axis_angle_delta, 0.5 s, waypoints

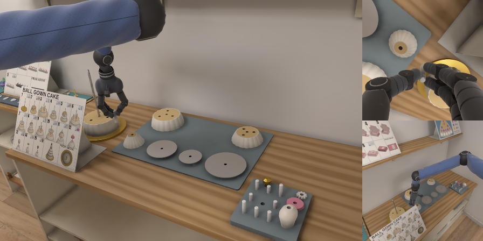R 819 -51 164, 10 14 -98, -54 84 6, 3, tips 0 -14 176, 15 10 177, -15 13 178. Base. Camera -64 -999 788, 72 49 -49, 52 -85 -10

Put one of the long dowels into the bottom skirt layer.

position: 0.8 12.2 0.0; rotation: 0.01 -0.02 1.00 8.7; gripper: 0.2; thumb: 0.0 0.2 0.0; index: 0.0 0.1 0.0; middle: 0.0 -0.2 -0.1
base: 0.0 0.1 0.0
